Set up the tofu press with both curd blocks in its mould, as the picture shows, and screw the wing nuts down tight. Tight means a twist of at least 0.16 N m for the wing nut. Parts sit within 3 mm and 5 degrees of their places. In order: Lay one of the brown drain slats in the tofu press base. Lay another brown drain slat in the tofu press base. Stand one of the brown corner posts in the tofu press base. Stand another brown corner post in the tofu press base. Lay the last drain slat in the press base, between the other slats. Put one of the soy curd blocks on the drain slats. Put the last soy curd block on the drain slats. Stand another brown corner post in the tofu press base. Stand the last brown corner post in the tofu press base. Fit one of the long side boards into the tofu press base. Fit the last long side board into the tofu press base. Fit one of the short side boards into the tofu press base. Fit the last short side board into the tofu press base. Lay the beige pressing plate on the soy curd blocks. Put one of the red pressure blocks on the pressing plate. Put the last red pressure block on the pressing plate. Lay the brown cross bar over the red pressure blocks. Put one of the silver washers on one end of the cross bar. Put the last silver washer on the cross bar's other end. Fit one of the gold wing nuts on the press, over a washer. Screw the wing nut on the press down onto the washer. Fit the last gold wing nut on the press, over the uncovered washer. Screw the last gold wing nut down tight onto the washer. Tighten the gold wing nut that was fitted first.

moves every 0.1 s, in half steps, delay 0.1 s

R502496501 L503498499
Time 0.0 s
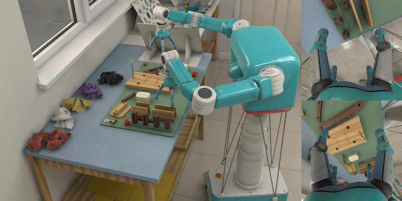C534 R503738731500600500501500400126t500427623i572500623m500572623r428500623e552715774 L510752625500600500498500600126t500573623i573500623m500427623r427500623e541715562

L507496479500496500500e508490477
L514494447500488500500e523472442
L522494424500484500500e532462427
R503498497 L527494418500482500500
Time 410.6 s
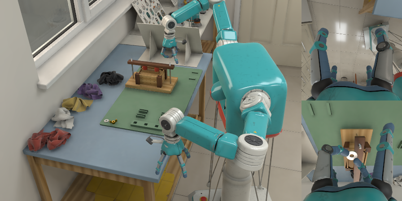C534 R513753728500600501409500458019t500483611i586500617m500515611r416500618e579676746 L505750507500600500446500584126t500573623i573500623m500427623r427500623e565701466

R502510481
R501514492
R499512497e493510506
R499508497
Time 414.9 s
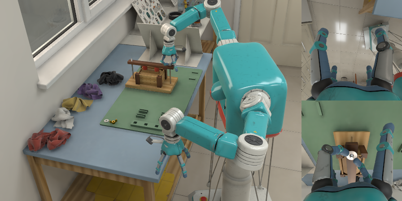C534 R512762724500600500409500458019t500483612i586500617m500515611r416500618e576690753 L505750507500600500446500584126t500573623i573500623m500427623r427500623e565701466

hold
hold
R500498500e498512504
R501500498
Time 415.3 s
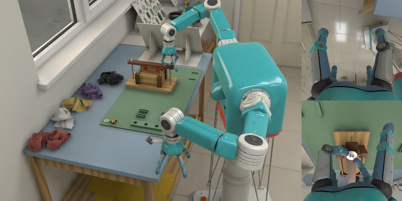C534 R512762724500600500409500458019t500483612i586500617m500515611r416500618e576691753 L505750507500600500446500584126t500573623i573500623m500427623r427500623e565701466

R502498501
R500496500
hold
hold
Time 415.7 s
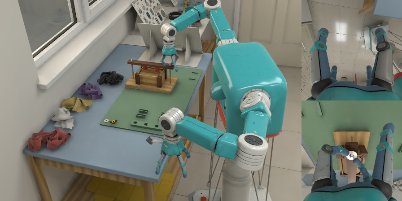C534 R512762724500600500409500458019t500482612i586500617m500514611r416500618e576692754 L505750507500600500446500584126t500573623i573500623m500427623r427500623e565701466

hold
hold
Rm500495497
Rt500502499i501500500m500498499r499500499
R501496498t500499500m500501500r499500500
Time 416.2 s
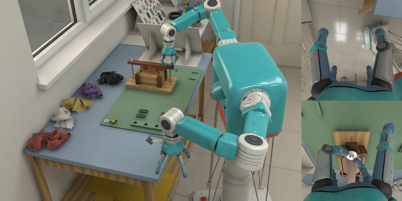C534 R511762724500600500409500458019t500482612i586500617m500514611r416500618e576692754 L505750507500600500446500584126t500573623i573500623m500427623r427500623e565701466

Rt500498500m500502500
Rt500497500m500504500r499500499
Rt500493500i503500498m500509500r496500497
Rt500494499i506500496m500509500r492500494
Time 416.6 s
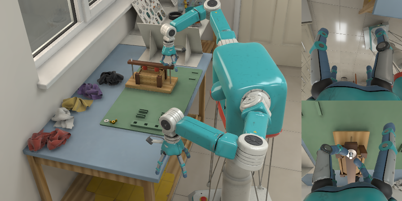C534 R511762724500600500409500458026t500479612i587500616m500518611r416500618e576693754 L505750507500600500446500584126t500573623i573500623m500427623r427500623e565701466

Rt500496499i507500495r491500493
Ri505500496r492500494
Ri504500497r494500495
Ri503500497
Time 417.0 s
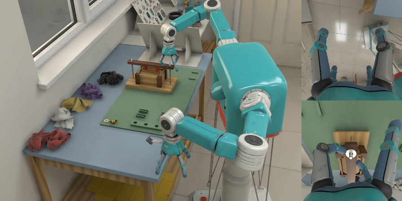C534 R511762724500600500409500458037t500475611i594500610m500525611r405500610e576693754 L505750507500600500446500584126t500573623i573500623m500427623r427500623e565701466

hold
Rt500501500i503500498r498500498
Ri502500498
Ri503500497
Rr497500497
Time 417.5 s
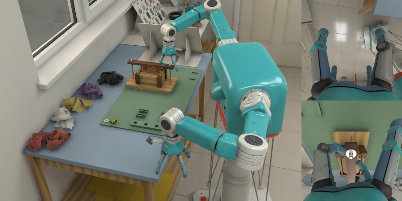C534 R511762724500600500409500458036t500476611i596500609m500525611r406500610e576693754 L505750507500600500446500584126t500573623i573500623m500427623r427500623e565701466

Ri501500499
hold
Rr498500498
hold
R502486501
R502472501e503466488
R501464498r498500498e503470488
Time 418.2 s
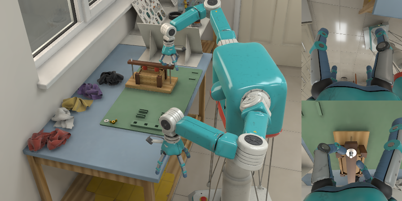C534 R512760724500600500409500458036t500476611i596500608m500525611r406500611e576688752 L505750507500600500446500584126t500573623i573500623m500427623r427500623e565701466

R499462497 L502498501
R502464501
R500462500r498500498
R502462501
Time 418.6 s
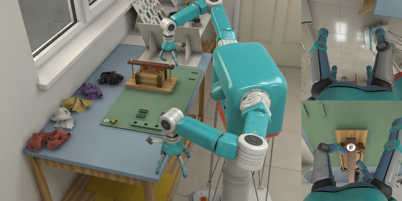C534 R511752724500600500409500458036t500476611i596500608m500525611r407500612e577682749 L505750507500600500446500584126t500573623i573500623m500427623r427500623e565701466

R501464503
R501472503r498500498
hold
Rr498500498
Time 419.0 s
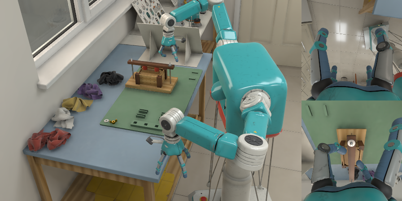C534 R511747724500600500409500458036t500476611i596500608m500525611r408500613e579678748 L505750507500600500446500584126t500573623i573500623m500427623r427500623e565701466

Rr498500498
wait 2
B500500501
Rr496500497 B500500505
B500500512
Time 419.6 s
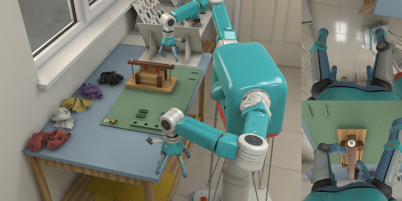C534 R511747724500600500409500458036t500476611i596500608m500525611r410500614e578679748 L505750507500600500446500584126t500573623i573500623m500427623r427500623e566701466

B500500522
R503496499r497500497 B500501530
R501496498r497500497 L503498499 B500502537
Rr497500497 L501498498 B500502543
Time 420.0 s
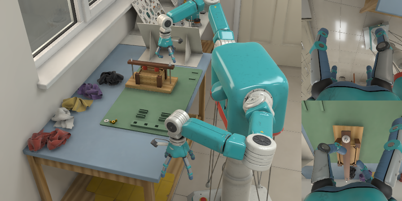C534 R504747719500600500412500452036t500476611i596500608m500525611r407500611e567679747 L513750502500600500440500580126t500573623i573500623m500427623r427500623e577701465

B500503550
R501496498 B501504556
B501506561
R498498499 B500507566
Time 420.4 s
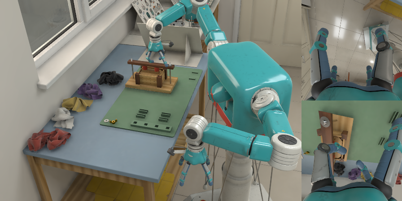C534 R488747704500600500420500439036t500476611i596500608m500525611r407500611e545679742 L530750491500600500429500570126t500573623i573500623m500427623r427500623e600700465

R500498500 B500508572
L503496499 B501510575
B501512577
B501514579
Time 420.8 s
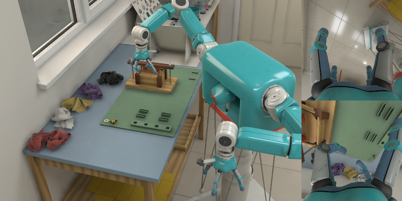C534 R470747680500600500435500424036t500476611i596500608m500525611r407500611e516680729 L557750481500600500415500553126t500573623i573500623m500427623r427500623e632700471

B501516580
B501518577
B501520576
B500522577
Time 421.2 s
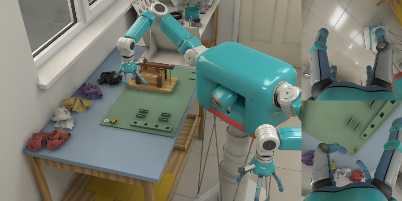C534 R455747648500600500456500410036t500476611i596500608m500525611r407500611e487680706 L588750476500600500405500531126t500573623i573500623m500427623r427500623e664700486

B500525573
B500527572
B499529569
B499531563
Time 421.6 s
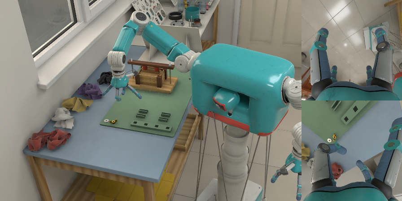C534 R448747613500600500479500402036t500476611i596500608m500525611r407500611e466680678 L619750479500600500400500507126t500573623i573500623m500427623r427500623e689700506

B499533559
B499536552
B498537544
B497539538
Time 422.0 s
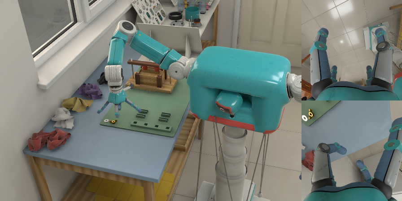C534 R448747583500600500500500400036t500476611i596500608m500525611r407500611e453680651 L643750487500600500401500486126t500573623i573500623m500427623r427500623e706700526

B496541532
L500498500 B496542533
R501496503 B497543534
B497544527
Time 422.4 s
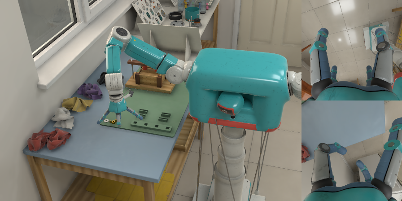C534 R451747569500600500510500400036t500476611i596500608m500525611r407500611e449679639 L654750492500600500403500477126t500573623i573500623m500427623r427500623e712700537

B498545516
R500498504500500500500 B499545515
B493546510
L500496500 B481546506
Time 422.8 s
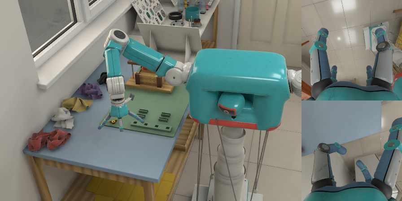C534 R452747566500600500512500401036t500476611i596500608m500525611r407500611e450679640 L657750494500600500403500474126t500573623i573500623m500427623r427500623e713700539

B469544518
B467543523
R501496503 B476542523
B490542523
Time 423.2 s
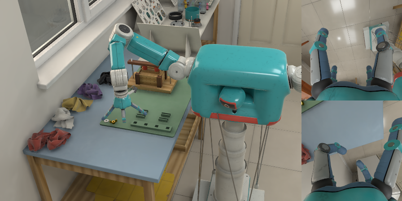C534 R455747583499600500510500400036t500476611i596500608m500525611r407500611e454679654 L659749507500600499403500476126t500573623i573500623m500427623r427500623e716700550

B499542518
B502542498
R499496506 L498496504 B502542475
B502541462
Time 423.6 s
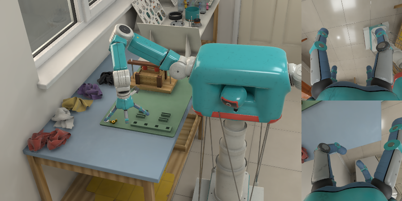C534 R456747582500600500511500401036t500476611i596500608m500525611r407500611e455679656 L660750507500600500403500475126t500573623i573500623m500427623r427500623e716701550

B501540459
R501498498 L499500497 B501539450
B501539442
L499496502 B501537436
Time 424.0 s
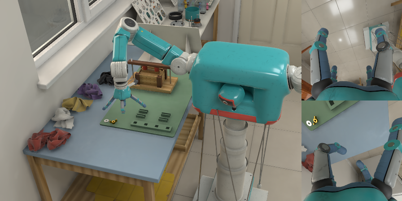C534 R453747604500600500496500400036t500476611i596500608m500525611r407500611e463678677 L643750500500600500401500490126t500573623i573500623m500427623r427500623e705701533

B501535428
R497498501 B500534419
L498496499 B498533415
B497529418
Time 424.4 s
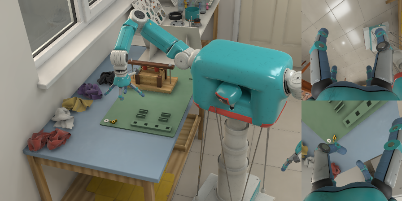C534 R452747634500600500475500403036t500476611i596500608m500525611r407500611e480678705 L616750491500600500401500511126t500573623i573500623m500427623r427500623e682701509

B496526426
L500498500 B496524426
B496522430
B496519438
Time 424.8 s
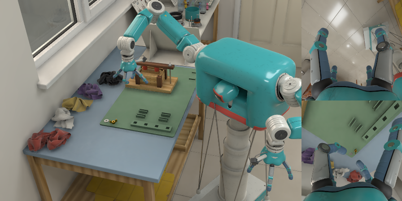C534 R460747666500600500453500412036t500476611i596500608m500525611r407500611e502678727 L587750490500600500406500534126t500573623i573500623m500427623r427500623e656701492

B497517441
B497515449
B498514455
B498512466
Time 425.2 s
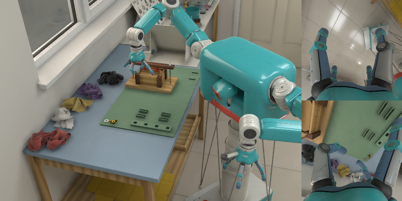C534 R471747688500600500439500421036t500476611i596500608m500525611r407500611e521678741 L565750493500600500413500550126t500573623i573500623m500427623r427500623e635701484

L503498499 B498511474
R498498499 B499510484
hold
L502496501
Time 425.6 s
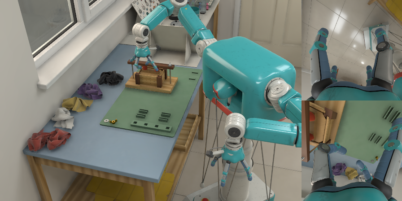C534 R475747695500600500434500425036t500476611i596500608m500525611r407500611e526679744 L558750494500600500416500555126t500573623i573500623m500427623r427500623e629701482

hold
hold
hold
B500500500
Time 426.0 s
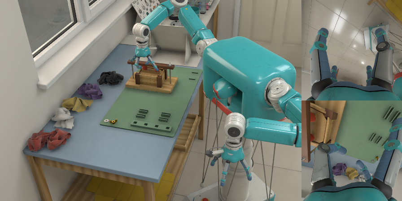C534 R475747696500600500434500425036t500476611i596500608m500525611r407500611e527679744 L558750495500600500416500555126t500573623i573500623m500427623r427500623e629701482

Re497514507
Re494526515
Re494528515
Re493524510
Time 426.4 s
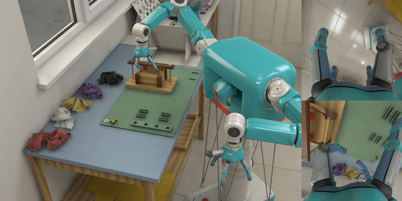C534 R475747695500600500434500425036t500476611i596500608m500525611r407500611e526683747 L558750495500600500416500555126t500573623i573500623m500427623r427500623e629700482

hold
Re498514506
hold
hold
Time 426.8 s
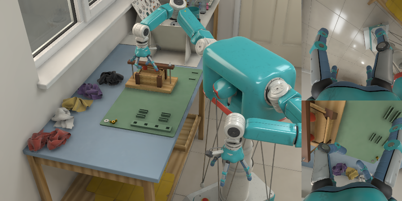C534 R475747695500600500434500425036t500476611i596500608m500525611r407500611e525686748 L558750495500600500416500555126t500573623i573500623m500427623r427500623e629701482

R492500492500502500500
R483504484500504500500e465542500
R470508474500508500500e450554494
R460510467500510500500
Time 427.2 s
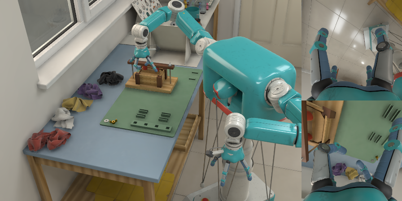C534 R472748693500600500433500426036t500476611i596500608m500525611r407500611e518694747 L558750495500600500416500555126t500573623i573500623m500427623r427500623e629700482

R456516461500510500500
R454518460500512500500e441554466
R449516458500512500500
R446514455501512503500
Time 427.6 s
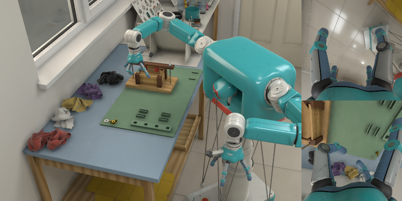C534 R462752685500600500426500432036t500476611i596500608m500525611r407500611e505706740 L558750495500600500416500555126t500573623i573500623m500427623r427500623e629701482

R446516453499512502500
R448520453500512500500
R450518454500512500500
R451518452499512502500
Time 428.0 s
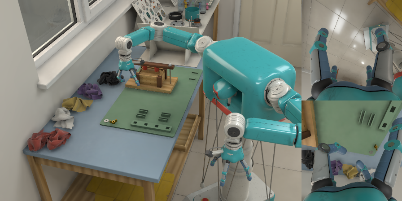C534 R450757674501600500421501439036t500476611i596500608m500525611r407500611e494715728 L558750495500600500416500555126t500573623i573500623m500427623r427500623e629701482

R450520454499512502500
R449524456500512500500
R450530459500512500500
R453538462501512503500
